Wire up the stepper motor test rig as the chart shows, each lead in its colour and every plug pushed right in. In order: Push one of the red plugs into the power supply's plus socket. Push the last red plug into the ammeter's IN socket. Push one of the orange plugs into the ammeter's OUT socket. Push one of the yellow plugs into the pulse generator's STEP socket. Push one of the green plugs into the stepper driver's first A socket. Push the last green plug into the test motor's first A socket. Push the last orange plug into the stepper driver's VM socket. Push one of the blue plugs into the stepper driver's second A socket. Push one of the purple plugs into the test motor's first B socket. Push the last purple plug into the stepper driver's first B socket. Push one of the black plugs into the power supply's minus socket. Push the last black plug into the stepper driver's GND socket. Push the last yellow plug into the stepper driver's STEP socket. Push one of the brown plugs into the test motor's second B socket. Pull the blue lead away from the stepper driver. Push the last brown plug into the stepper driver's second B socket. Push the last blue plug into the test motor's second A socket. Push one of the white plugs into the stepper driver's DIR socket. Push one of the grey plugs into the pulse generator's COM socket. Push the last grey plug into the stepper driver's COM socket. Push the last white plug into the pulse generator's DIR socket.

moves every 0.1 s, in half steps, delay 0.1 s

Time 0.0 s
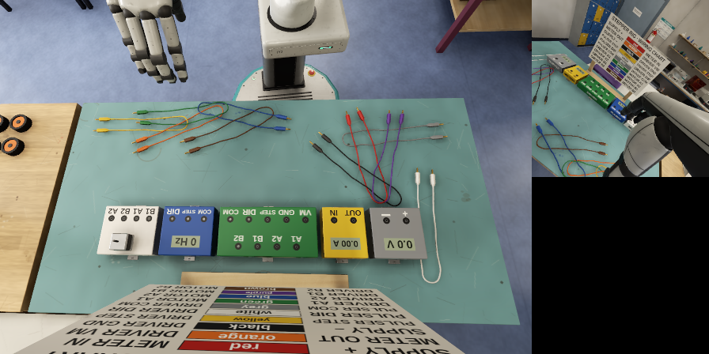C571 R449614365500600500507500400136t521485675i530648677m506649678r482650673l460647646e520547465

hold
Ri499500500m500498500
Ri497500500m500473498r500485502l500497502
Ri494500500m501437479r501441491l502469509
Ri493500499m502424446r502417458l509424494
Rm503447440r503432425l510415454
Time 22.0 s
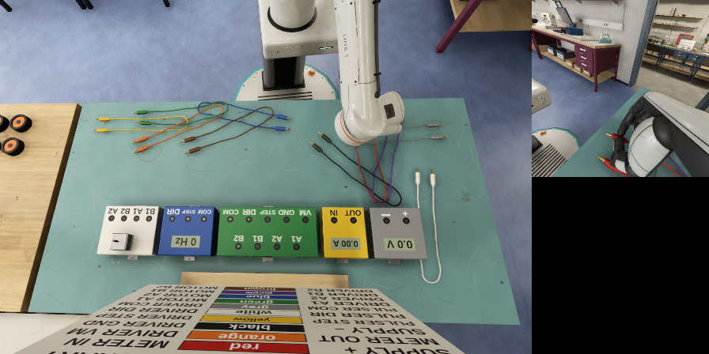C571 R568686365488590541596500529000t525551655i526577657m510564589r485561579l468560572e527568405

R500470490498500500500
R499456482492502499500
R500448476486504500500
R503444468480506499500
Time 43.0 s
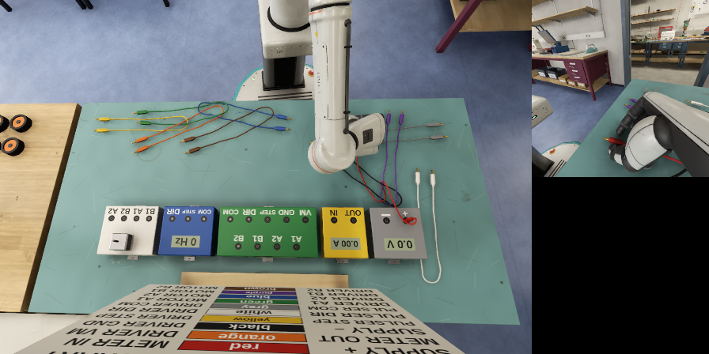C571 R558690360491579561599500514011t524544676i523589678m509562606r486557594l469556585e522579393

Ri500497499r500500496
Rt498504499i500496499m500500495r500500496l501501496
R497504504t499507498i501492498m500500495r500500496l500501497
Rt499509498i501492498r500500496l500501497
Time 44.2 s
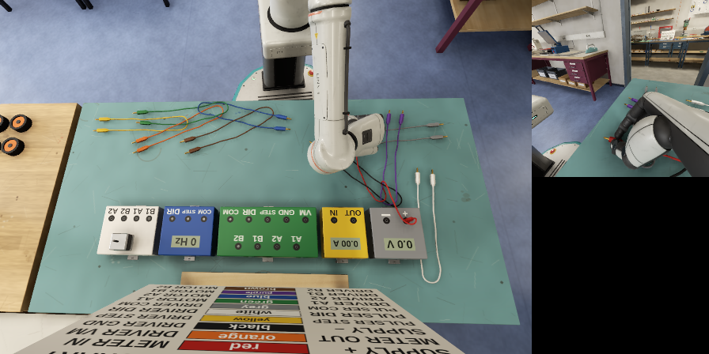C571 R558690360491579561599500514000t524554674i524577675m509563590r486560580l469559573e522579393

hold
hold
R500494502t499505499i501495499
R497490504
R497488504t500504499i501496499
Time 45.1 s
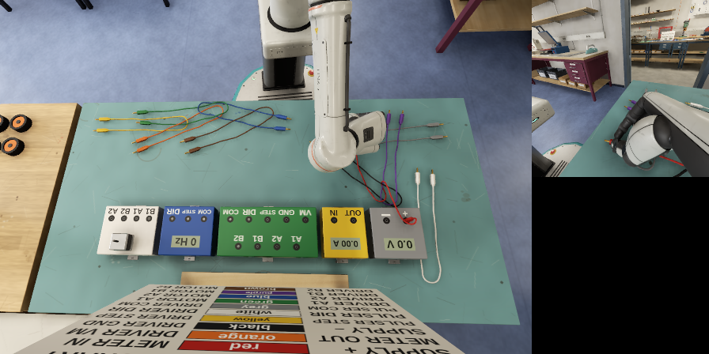C571 R558687360491579561599500514000t523555675i523577677m509563590r486560581l469559573e522577394

R500486502t499501501
Rt500504500i501496500
Rt500505500i501494500
hold
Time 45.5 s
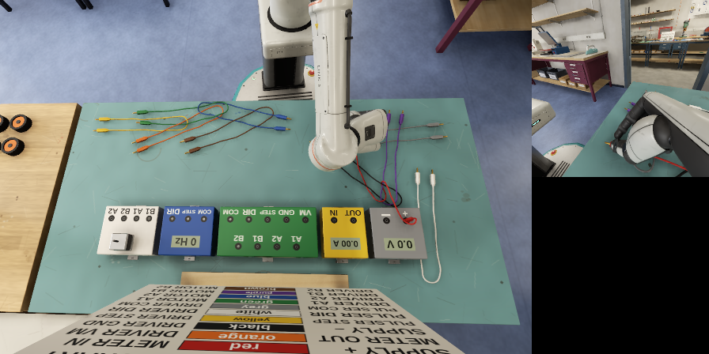C571 R558685360491579561599500514000t522556676i524577678m508562606r486557593l470555584e522577395

R498498502t500499500i500498499
Rt500503499i500497499m500500499
Rt500496501i499506501
Rt500479504i497531505
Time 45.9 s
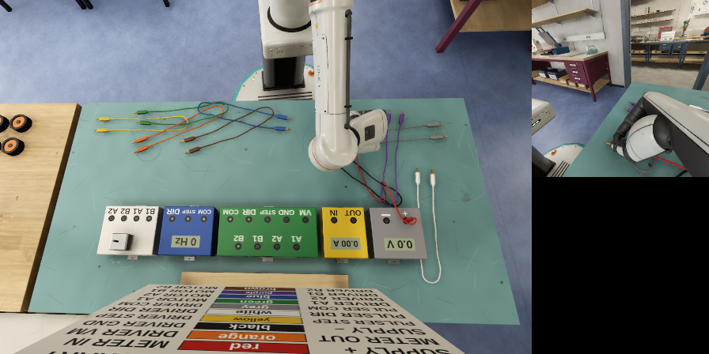C571 R558685360491579561599500514000t521555677i524572678m508562605r486557594l470555584e522577395

Rt498455503i496552503
Rt501447500i499566497m500500501
Rt501456496i500545494
Rt501471494
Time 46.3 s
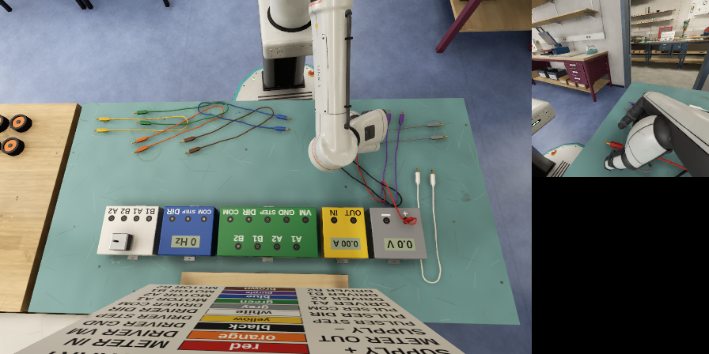C571 R558685360491579561599500514071t521505680i521631681m508562605r486557594l470555584e522577395

Ri500510497
hold
hold
hold
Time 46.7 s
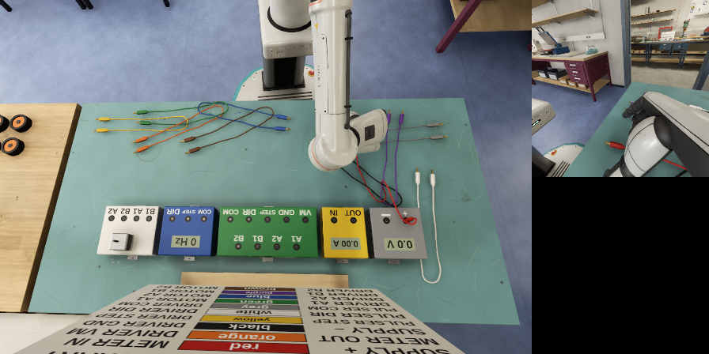C571 R558685360491579561599500514099t521485675i521648676m508562606r486557594l470555584e522577395

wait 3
Rt500508502i500498501
R499500504498500500500t500514502i500493502
R499502504496500499500t500517501i500489501
R499504504496500499500t500512500i500488501
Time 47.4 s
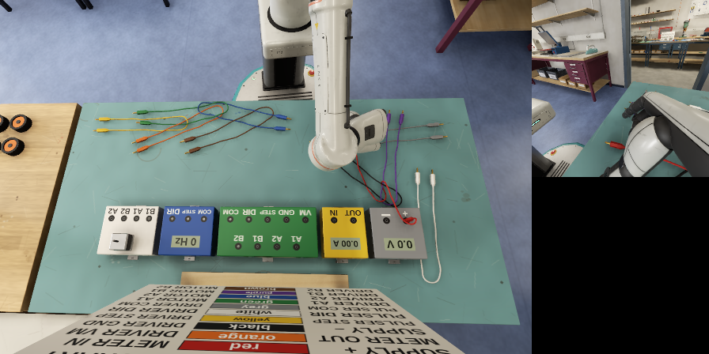C571 R558685360491580560599500514082t522498677i521640678m508562606r486557594l470555584e522576395

R497506506496500499500t500510500i500489500
R497506508494500499500t500512500i500488500
R497506506492500499500t500514500i500489500
R499506506492500499500t500511500i500489500
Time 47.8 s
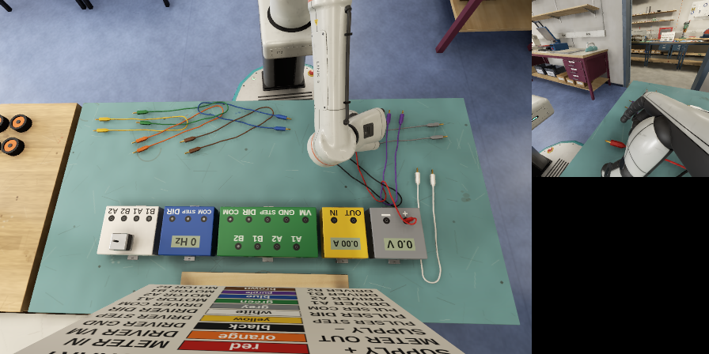C571 R557687361492582557599500514059t522513677i521624678m508562606r486557594l470555584e522575397

R499508508492500499500t500509497i500489500
R499508508492500499500t500508491i500489494
R499506506492500499500t500509484i500488486
R499506506492500499500i502488480
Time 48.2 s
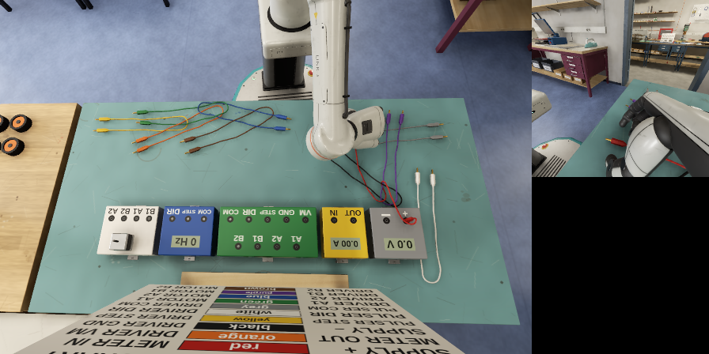C571 R558689362493585552599500514037t522526667i522608671m508562606r486557594l470555584e521573399

R499506506492500499500t500503491i502490485
R499506506494500499500t502507493i502490493
R499506506494500499500t502512495i501490499
R497506506i501495500
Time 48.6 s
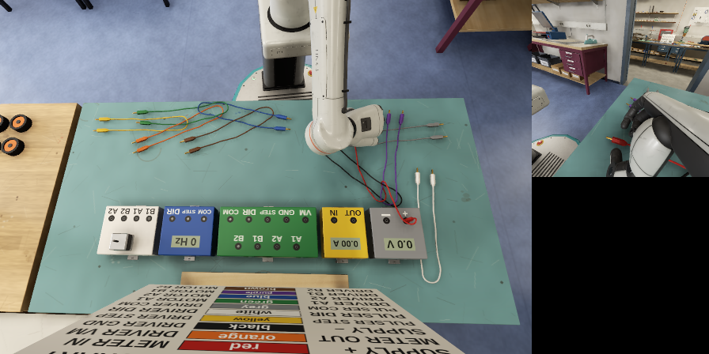C571 R558692362493587548599500514022t523535656i524594657m508562606r486557594l470555584e521571401

R497502504496500499500t501506499i501495500
Rt501503499
R500498502
Rt500502500
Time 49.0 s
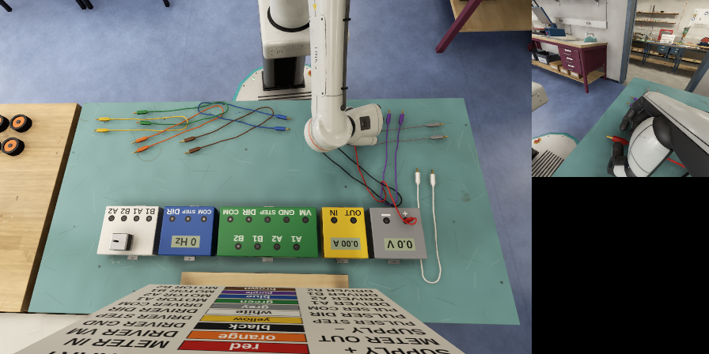C571 R557692362494588547599500514012t525543654i525590657m508562606r486557594l470555584e521570401

Rt500498500
Rt500500499i500496498m500500499r500500499l501500499
Rt500502500i500499500m501500500r500500501l501500500
R498502500t500503499i500498499m500500499r500501500
R500504500t500502501i500501501m500500501r500500501l500500501
R500506502i500501500
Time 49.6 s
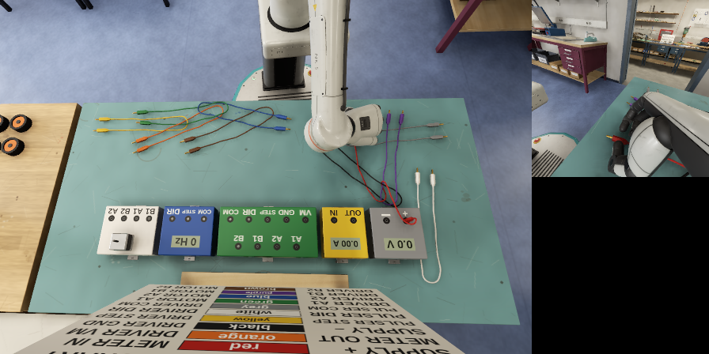C571 R558693362494588547599500514010t525544654i525588656m509562605r486557594l470555584e521571401

R500508502
R498510502
R498510502
R500508502
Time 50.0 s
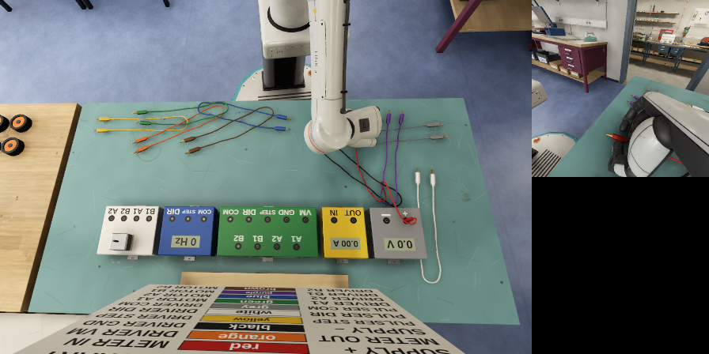C571 R557695362494588547599500514010t525544655i525589656m509562606r486557594l470555585e521572400

R500504502
R499504504
Ri499500500
Rt498500500
Ri499500501
Rt499502500i500498501
Rt499504501i500496501
Ri500496500
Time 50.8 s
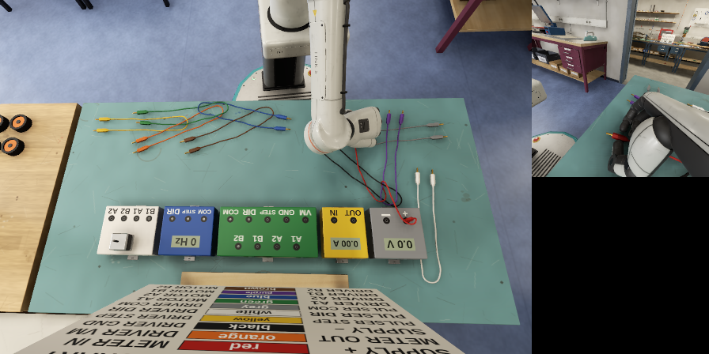C571 R558695362494588546599500514009t525545654i525588656m509562606r486557594l470555585e521572400

Rt499504500i500495500
Ri500495500
hold
Rt499503500i500496500
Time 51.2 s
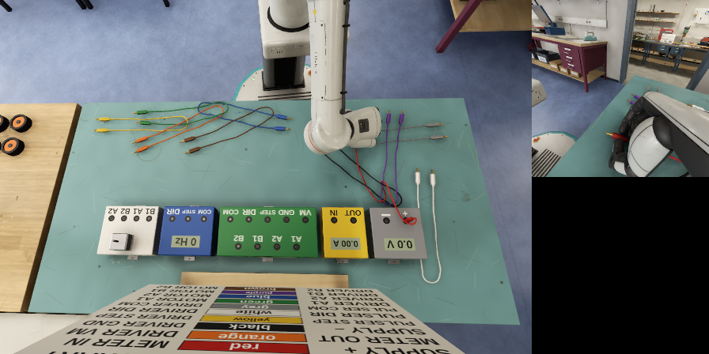C571 R557695362493588546599500514002t525549654i526582656m509562606r486557594l470555585e521572400

Ri500496500
R500494502t499503501i500496501
R500486502t499503501i500496501
R501480504t500504500i500501500
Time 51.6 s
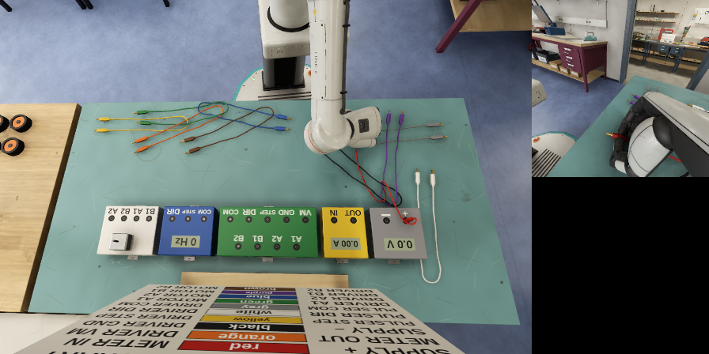C571 R558695362493588547599500514000t524552655i526579657m509561605r486557594l470555585e521571400

R501478506t500500499i500501499
R499480504t500502499i501496498m500500499r500500499l500500499
R500482502t500502498i501493497m500499495r500500496l500500496
Rt501503498i501494498l501500496
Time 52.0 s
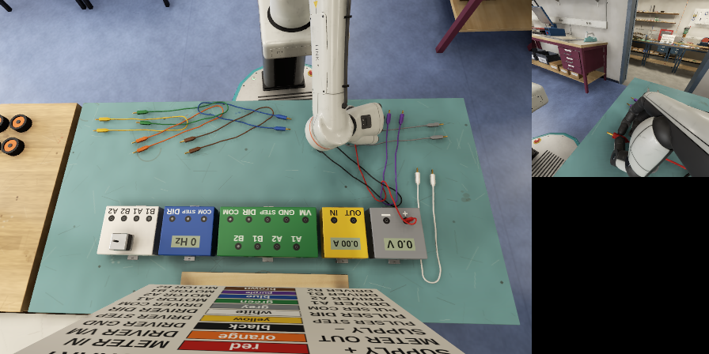C571 R558690363493588546599500514000t524553655i526578657m509562605r486557594l470555584e521569403

Rm500500495r500500496l501501496
Ri500497498m500500495r500500496l501501496
Rr500500496
R498496500t501506498i501496498m500500496r500501496l500501497
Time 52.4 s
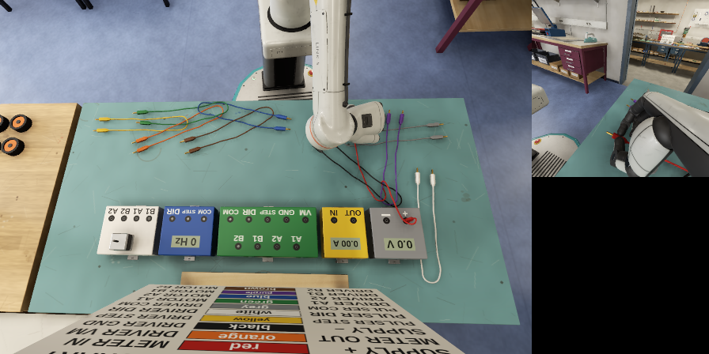C571 R558690363493588547599500514000t525552654i526577657m509561598r486557588l470556579e521569403

R497486495t501509496i502492496m500501496r500501497l500501497
R495474491t501512495i502490495m500501496r500501497l500501497
R494460485492500501500m500501496r500501497l500501497
R492450476486502502500i502489494m500501497r499501497
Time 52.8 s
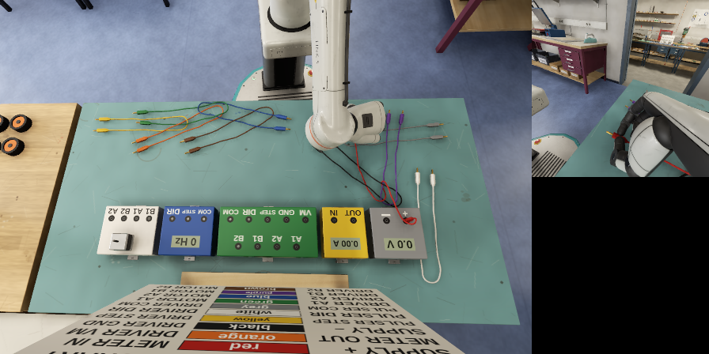C571 R557686361494589546599500514000t525553654i527577657m509562593r486558583l470558575e521567405

R489448472480502501500m500501497r499501497l500501498
R487452467474502500500m500501498r499502498l500501499
R485458471471504501500
R484462475471504501500
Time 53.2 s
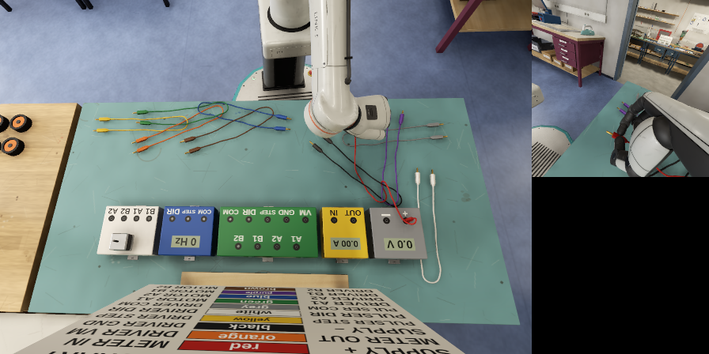C571 R555676353494595530599503511000t525553655i527577657m509564589r486559580l469559573e519560414

R486466475471504501500r500502499
R489470472471504501500
R489474472471502501500
R489478472471502501500
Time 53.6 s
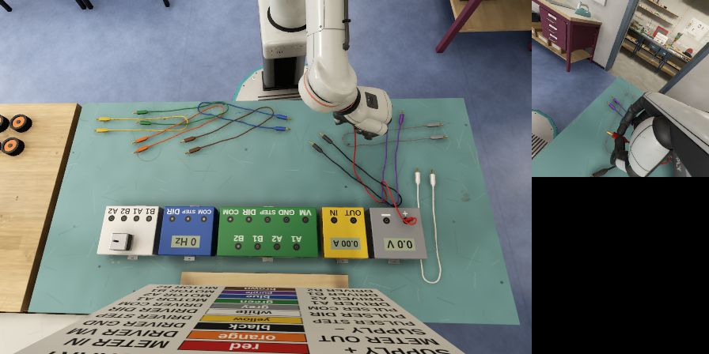C571 R552670345494599509600506507000t525553655i527577657m509564589r486561580l469559573e517555424

R488480474471504501500
R486482473469504501500
R486484475469502501500
R488484476471504501500
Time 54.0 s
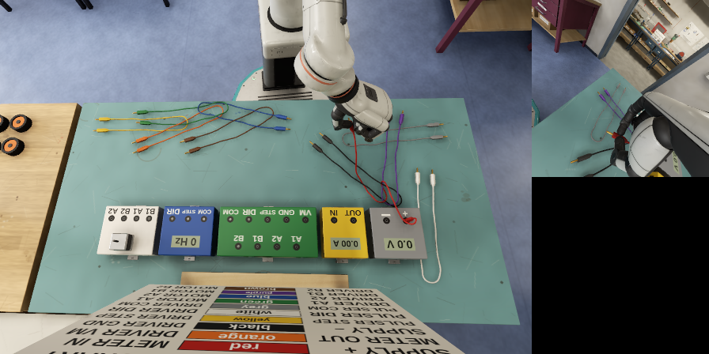C571 R550666337493599488600508503000t525553655i527577657m509564589r486561580l469559573e516552432

R488486476471504501500
R488490476469502501500
R490492476472502499500
R492490474472504499500
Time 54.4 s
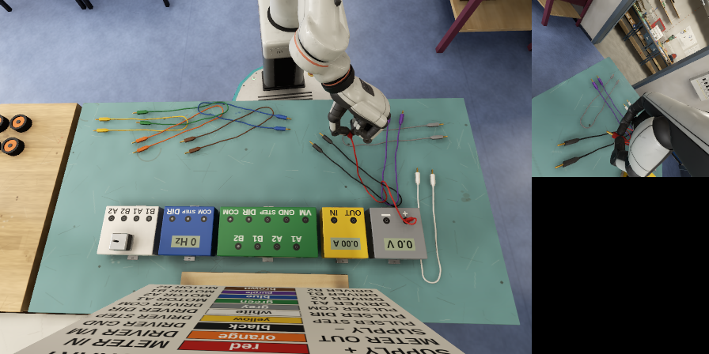C571 R547663330492594467600508499000t525553655i527577657m509564589r486561580l469559573e516550439

R491492472469504501500
R488494474469504501500
R486496473471504501500
R489496472471504501500
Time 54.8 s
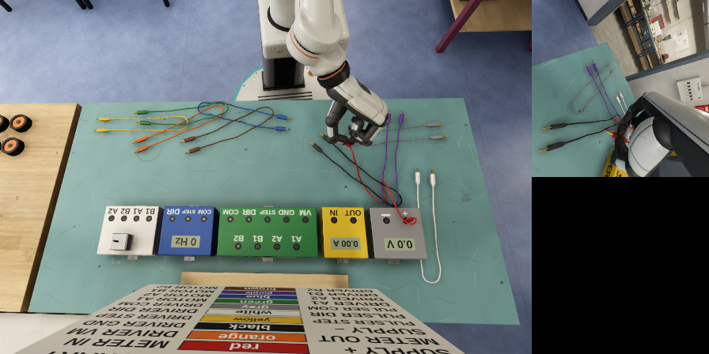C571 R545662323490585448600508494000t525553655i527577657m509564589r486561580l469559573e516549443

R491498470469504501500
R489500470469502501500
R489502470469502501500
R491502470472504499500
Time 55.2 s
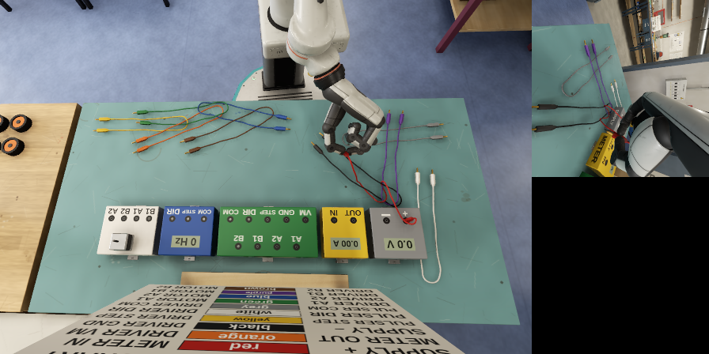C571 R543661314488571431599507490000t525553655i527577657m509564589r486561580l469559573e515549443

R492502466472504499500
R490502464469502501500
R491504460469502501500
R491504456469504501500t502511494
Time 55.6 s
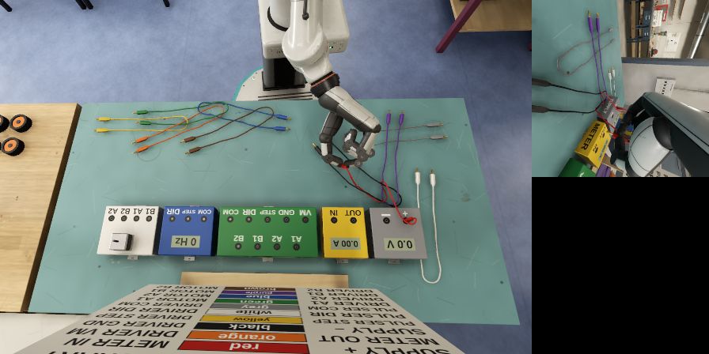C571 R541661306486555418599505486000t525553655i527577657m509564589r486561580l469559573e515551437

R492508454469504501500
R492512450469504501500
R490516441469504501500
R490520438474502500500
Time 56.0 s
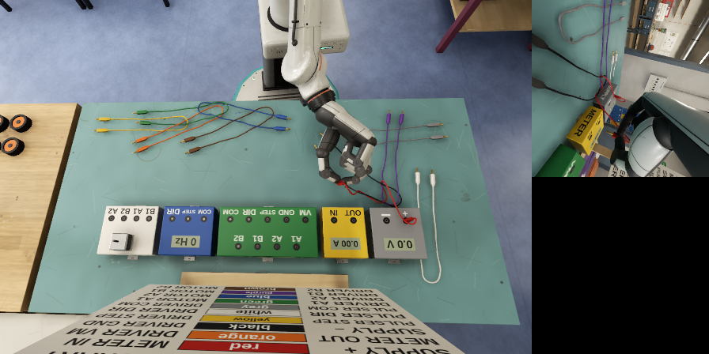C571 R538662294482537409598503482000t525553654i527577657m509564589r486561580l469559573e516556423

R495518444
R500516453494500501500
R502512464
R502510474
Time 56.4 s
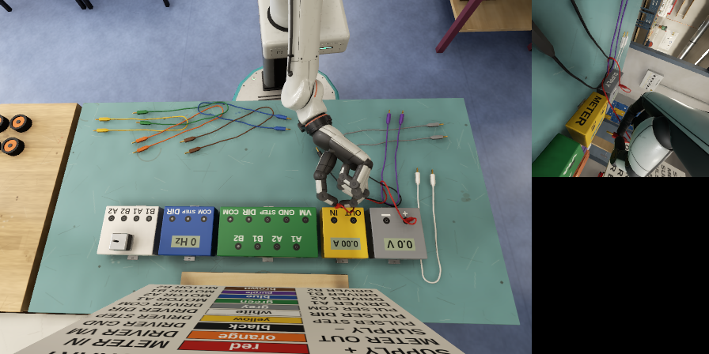C571 R537666282481529406598502481000t525553654i528577657m509564589r486561580l469559573e516562412

R502504486
hold
hold
hold
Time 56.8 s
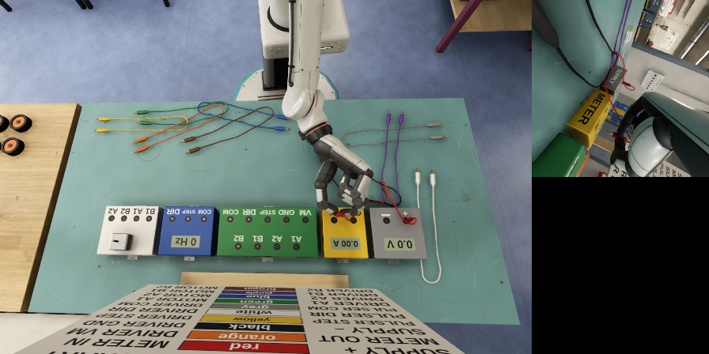C571 R538667279481528406598501481000t525553654i528577657m509564589r486561580l469559573e516563410

hold
hold
hold
R500498500
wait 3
R498498502
R498500500498500498500
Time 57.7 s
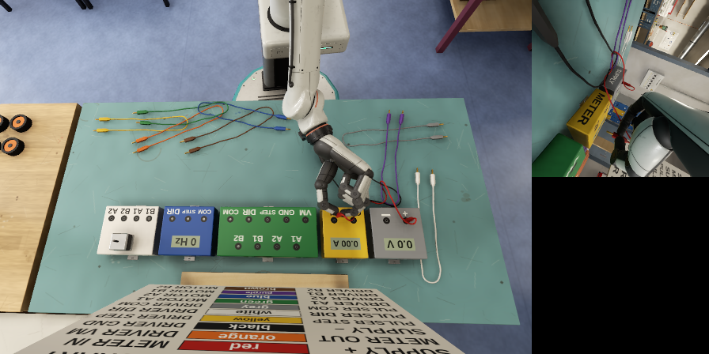C571 R538667279481528406598501481000t525553654i528577657m509564589r486561580l469559573e516563410

R498506500
R498510500498500498500
R498510500
R498512500498500498500
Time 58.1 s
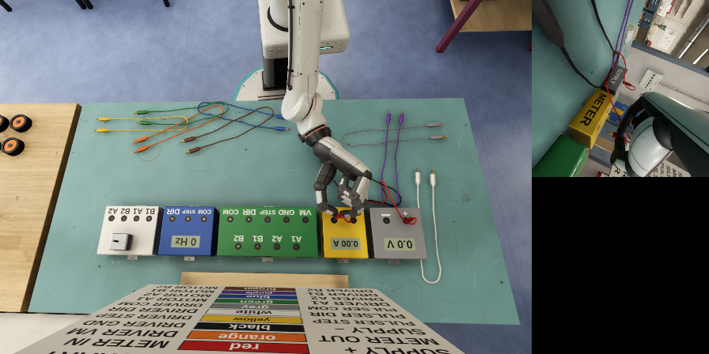C571 R537669278482528406598500481000t525553654i528577657m509564589r486561580l469559573e515565408

R498512500498500498500
R498510500498500498500
R498508502498500498500
R498506502
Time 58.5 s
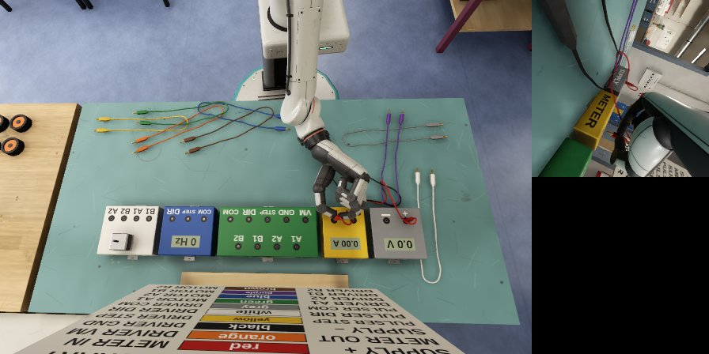C571 R537672278482527405598497481000t525553654i528577657m509564589r486561580l469559573e515567405

R500504502
R500504502
hold
hold
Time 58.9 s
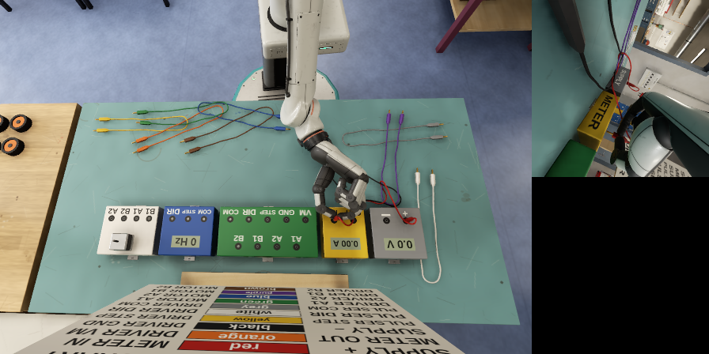C571 R537673278482527405598497481000t525553654i528577657m509564589r486561580l469559573e515567404

hold
R500500502t502516492i502484491
R500504502t502518491i502482489
R500506502i503482489
R502506502t502519490i503482489
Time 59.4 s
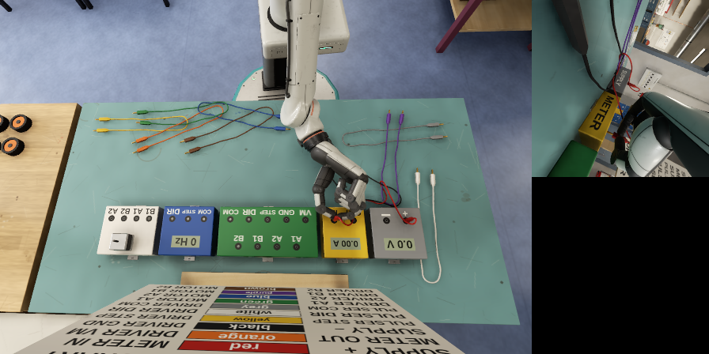C571 R537674278482527405598497481000t525554655i527576657m509564589r486561580l469559573e515568404

R502508502
R500508502
R499508504
R499508504
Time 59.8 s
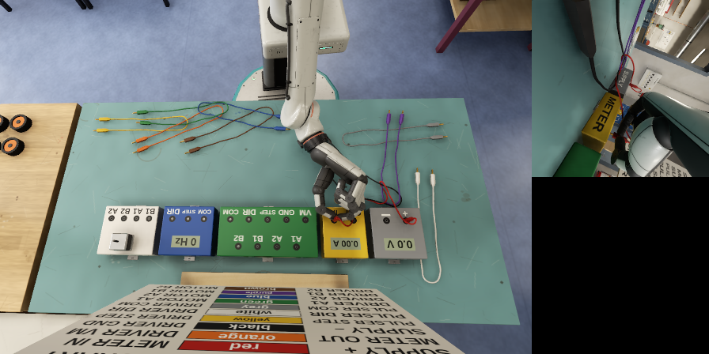C571 R537676278482527405598497481000t524554655i527576657m509564589r486561580l469559573e515569403

R501506504
R501506504
R501508504
R499510506
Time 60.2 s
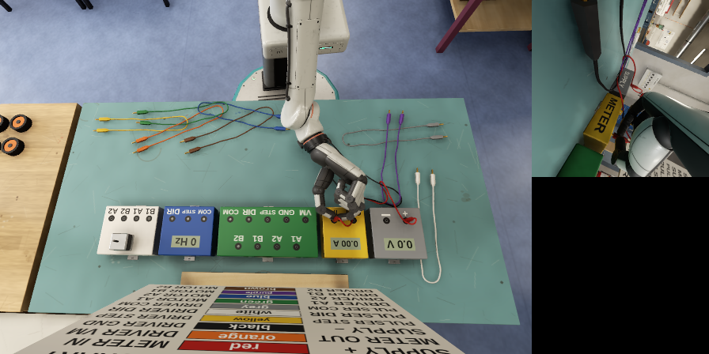C571 R538676278482526405598497481000t523554655i527576657m509564589r486561580l469559573e515569402

R499512504
R500512502
hold
R499510504
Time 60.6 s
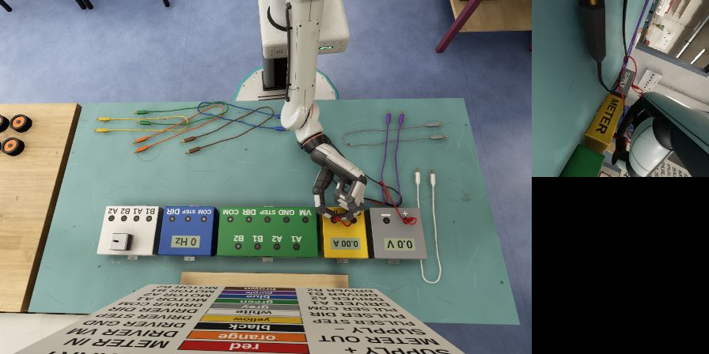C571 R538677278482526405598497481000t522554655i527576657m509564589r486561580l469559573e515570402

hold
hold
hold
hold
hold
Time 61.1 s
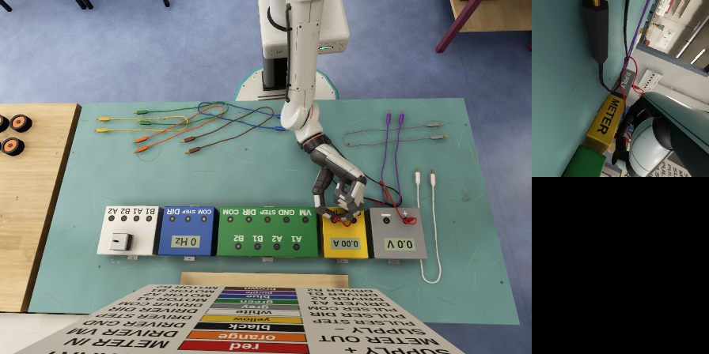C571 R538678278482526405598497481000t522554655i527576657m509564589r486561580l469559573e515570401

hold
R499506504
hold
R499508504
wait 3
R499504504t504515492i502485491l500500499
R501502504t504512494i502488493
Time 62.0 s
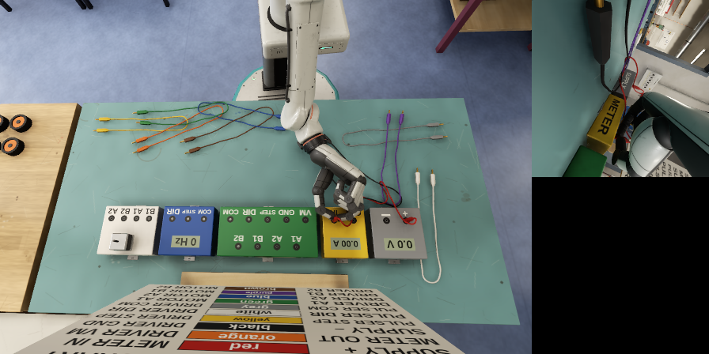C571 R538678278482526405598497481000t522554655i527576657m509564589r486561580l469559572e515570401

R499502504t503510496i498489494
R499506508t501509496i495491494
R499496504t503507497i499492496
R500494502t503506497i501494496
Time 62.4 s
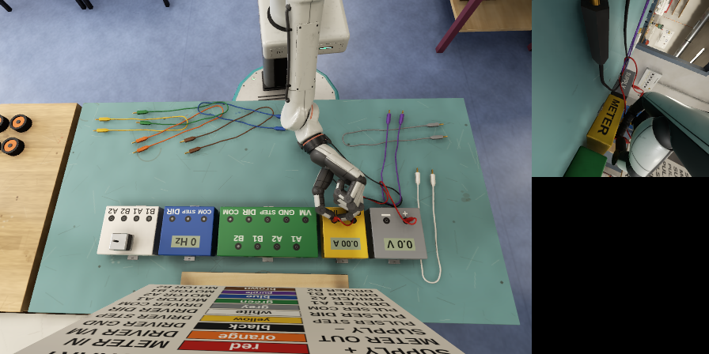C571 R538678278482527405598497481000t522553655i527577658m509564589r486561579l468559572e515570402

R500494502t502504498i500496497m500500501r500500501l501500501
R500494502i501496498m500499504r500499503l501499503
R499494504m500499505r500498504l501498504
Rm500499505r500498504l501499504
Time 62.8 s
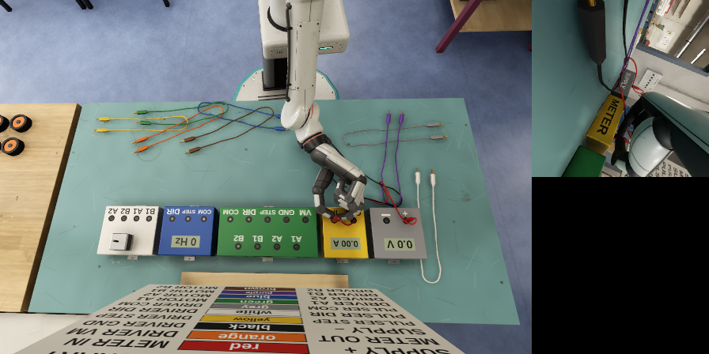C571 R538678278482527405598497481000t523553655i526577658m509563592r486560582l469558574e515569402

hold
Rt501505498i500495497
hold
R498498502t501503498i500498498m500500502r500500502l501499502
